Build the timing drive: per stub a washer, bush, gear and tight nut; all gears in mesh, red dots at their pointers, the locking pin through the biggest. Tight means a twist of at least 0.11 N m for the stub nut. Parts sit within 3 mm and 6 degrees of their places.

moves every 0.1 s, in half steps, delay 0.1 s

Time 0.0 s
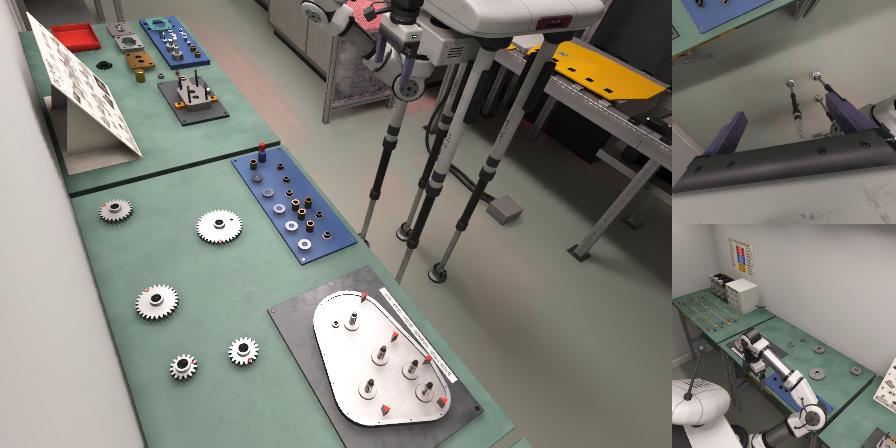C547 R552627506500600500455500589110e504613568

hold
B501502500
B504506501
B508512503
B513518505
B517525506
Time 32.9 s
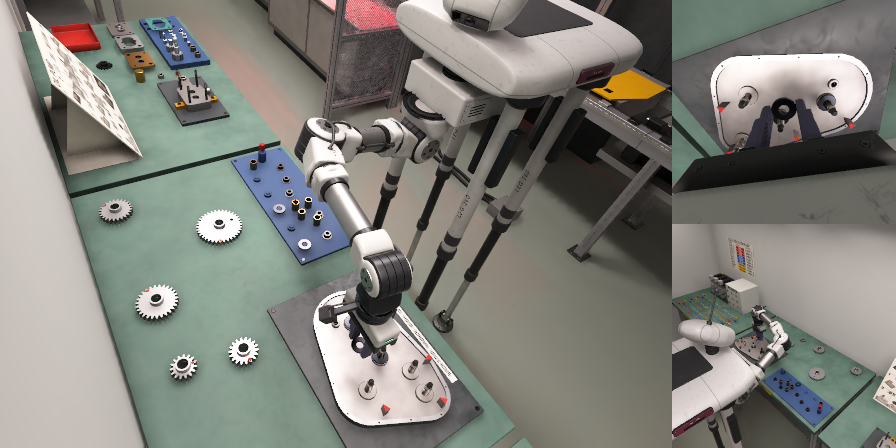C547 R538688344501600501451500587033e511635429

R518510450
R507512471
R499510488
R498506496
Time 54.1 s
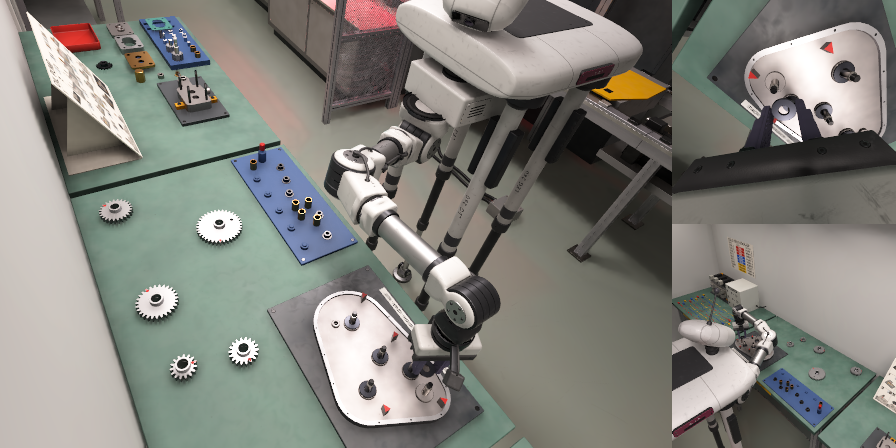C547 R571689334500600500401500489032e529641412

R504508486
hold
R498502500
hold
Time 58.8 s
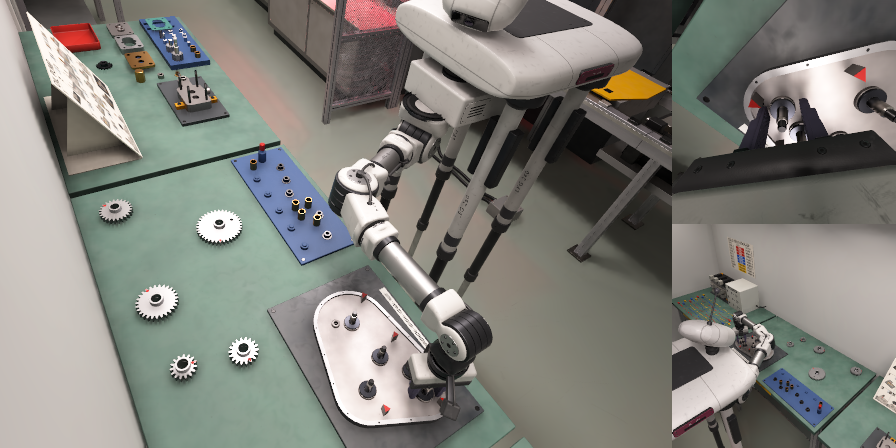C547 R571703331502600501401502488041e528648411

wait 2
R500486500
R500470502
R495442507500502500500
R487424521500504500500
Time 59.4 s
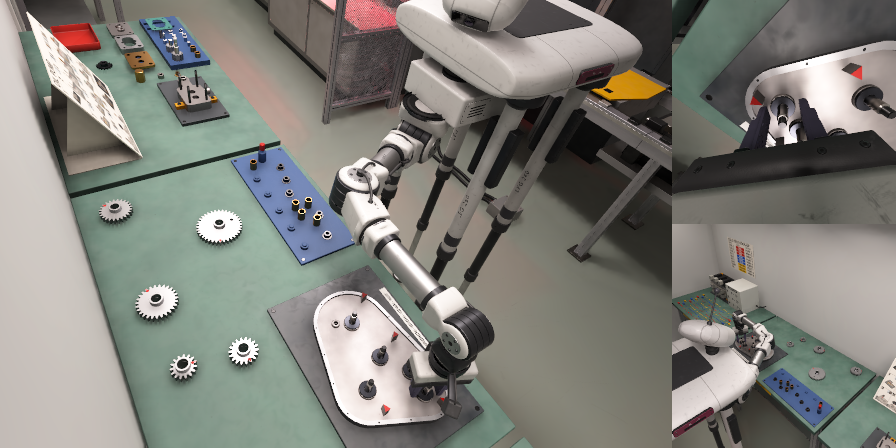C547 R571699332502600501401502488041e528645411

R468432551500510500500
R448458580500518500500
R432484603502524500500
R426494614502524500500
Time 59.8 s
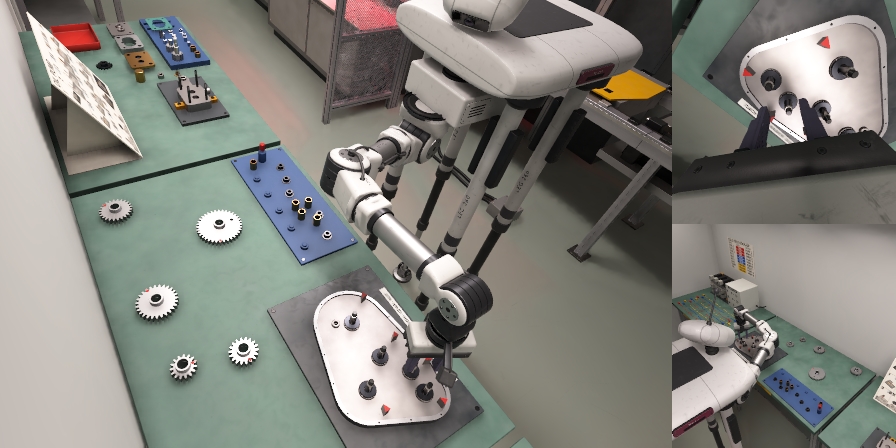C547 R564688343501600500400501497041e516639423

R423500620502526500500
R421502622500526498500
R421502622500526498500e429486627
R421502622502526500491e440486630
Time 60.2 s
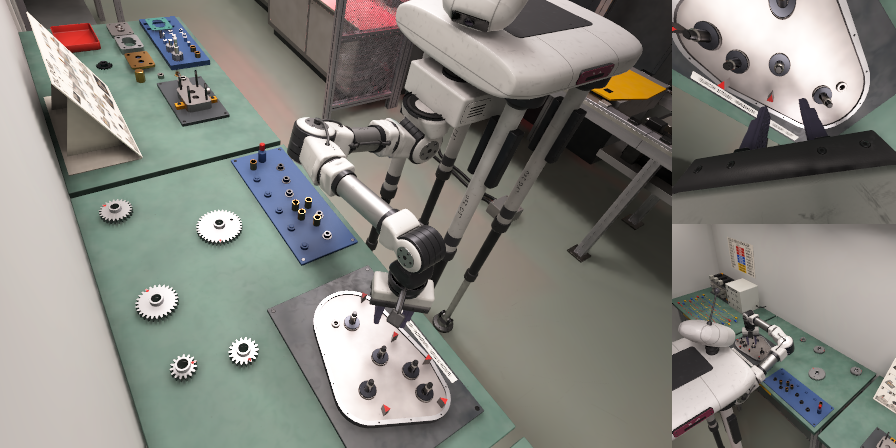C547 R550687364501600500401501512041e502638440

R423500622502526500500e450494633
R423500620502526500500
R421500622502526498500
R421500622502526498500
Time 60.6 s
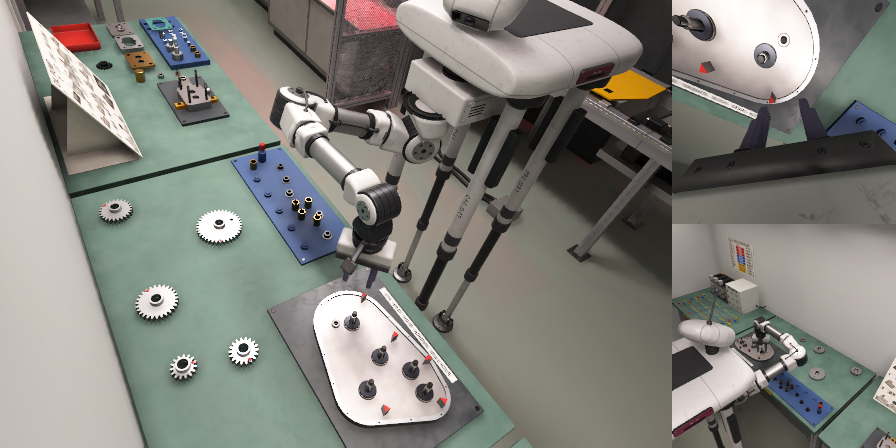C547 R533687390501600500405501532039e490636474

R421502622500528500500
R423502622500528500500
R423500622502526500500
R421500622502526500500
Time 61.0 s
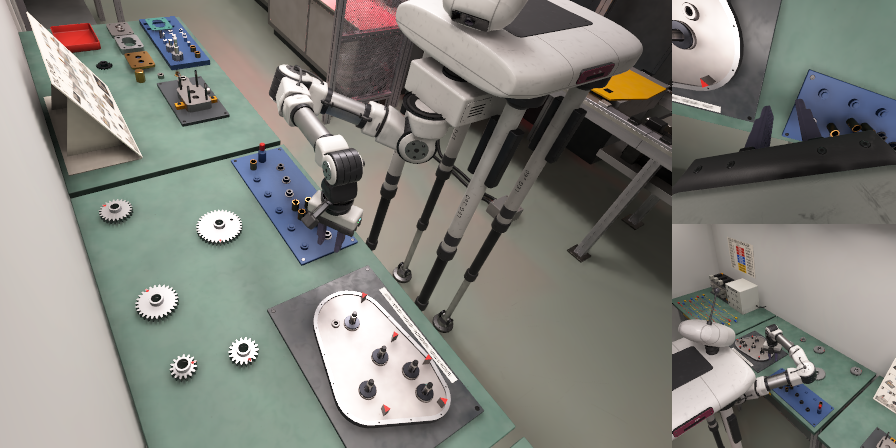C547 R517688414501600499413501549032e490639504

R421500622502526500500
R421502622502526500500
R423500622502526500500
R423500622500526500500
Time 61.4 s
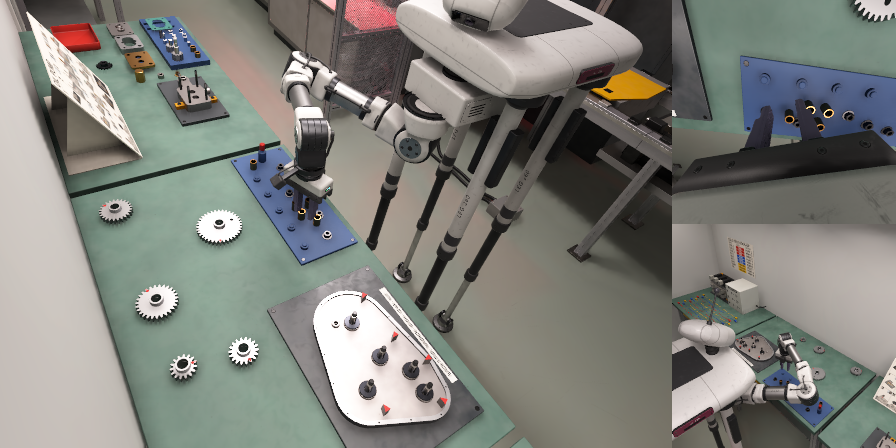C547 R504688435501600500421501562032e496643524

R423500622500526500500e568516603
R421502622502526500500e578482592
R421502622502526500500e576476575
R423500620502526500500e567488562
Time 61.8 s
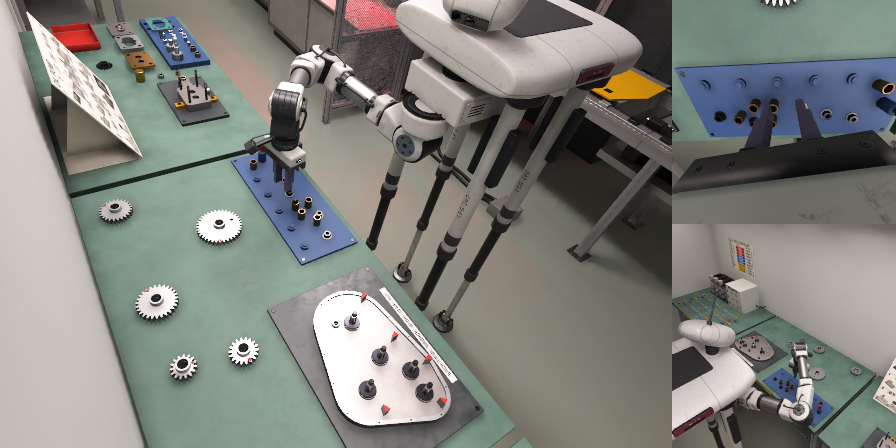C547 R488688459501600499434501575032e510645546

R426502616502526500500
R431504611502524502500
R441512594502520502500
R455524573502516502500
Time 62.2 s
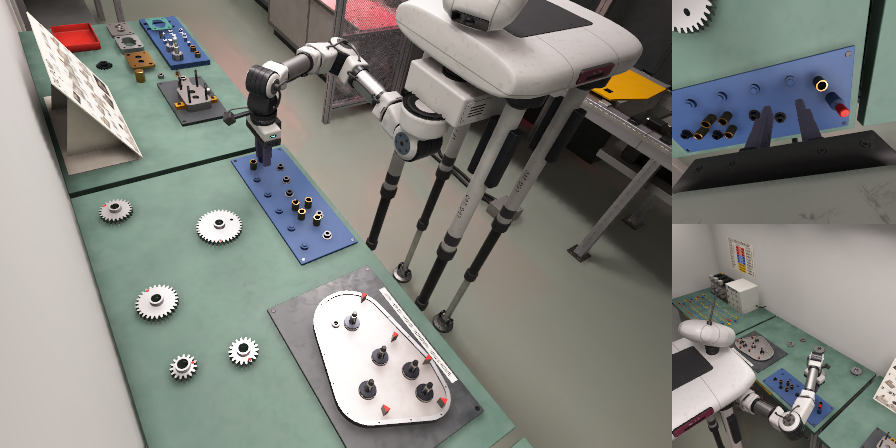C547 R473688482501600500448501585032e522645556

R470534547500510500500
R483538526500506500500
R493530511
R498518502
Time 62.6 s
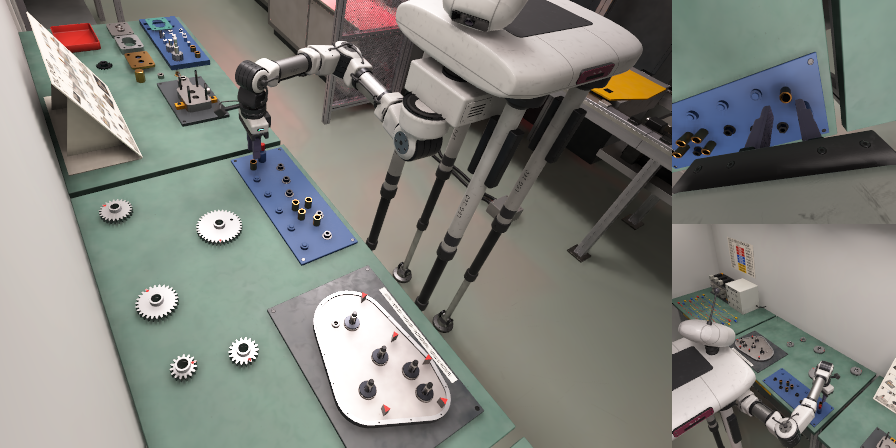C547 R466695493501600500455501589032e526650560

hold
hold
R500500500
hold
hold
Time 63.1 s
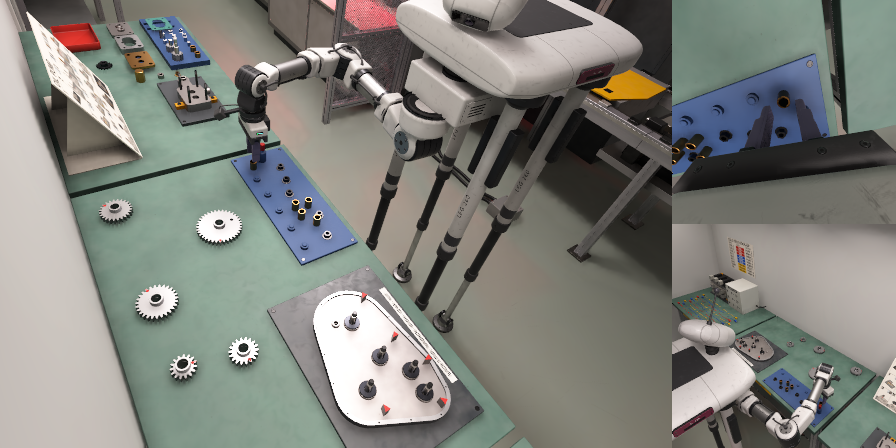C547 R466696493500600500455500589032e526650560

R500506498
R498516498
R498532498
R500542500500500502500
R502538500
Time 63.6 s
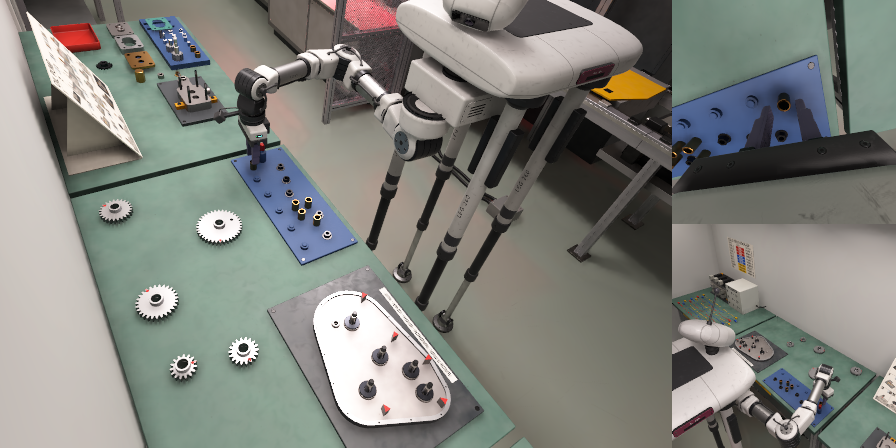C547 R466700493500600500455500589032e526653560

R500526500
R500512500
hold
hold
